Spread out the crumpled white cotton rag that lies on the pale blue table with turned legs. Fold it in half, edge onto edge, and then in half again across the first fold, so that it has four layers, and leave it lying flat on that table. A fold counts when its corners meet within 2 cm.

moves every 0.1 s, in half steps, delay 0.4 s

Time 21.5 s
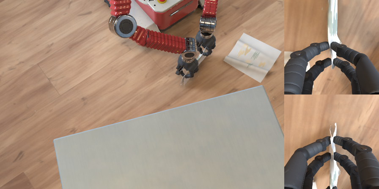C565 R532999515500600500419500558000t518494648i518510648m482507648r482492648e463912518 L554999546500600500419500559000t518504648i518489647m482494647r482510648e569936624

R474532518 L474532518
R464540525 L464540525
R462536525 L462536527
R456538531 L458536531
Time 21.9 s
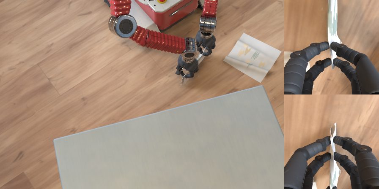C565 R530999516500600500419500558000t518494648i518510648m482507648r482492648e462913519 L552999547500600500419499559000t518504648i518489647m482494647r482510648e568936624

R458534529 L458534529
R458536529 L458538529
R462538527 L464538527
R468536522 L468536522
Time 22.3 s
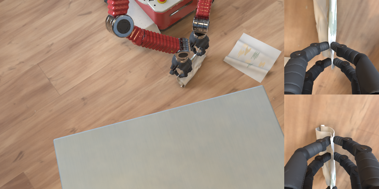C565 R522999522500600500419500558000t518494648i518510648m482507648r482492648e458916522 L544999553500600500419500559000t518504648i518489647m482494647r482510648e563938627

R474530518 L474530516
R478524514 L478524516
R482518514 L482518514
R490510508 L488510508
